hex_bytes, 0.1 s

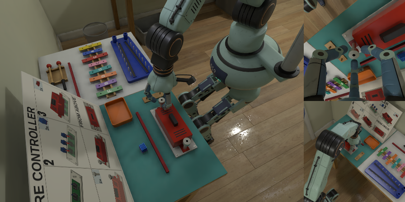R 27 549 407, 0 100 0, -61 0 -80, 34, tips 0 -25 147, 21 13 146, -22 13 147. Camera 1420, -1 81 59, 100 1 0

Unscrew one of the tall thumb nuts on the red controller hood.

7F07FE7FF8027FEA83C23800800800800800800800800800
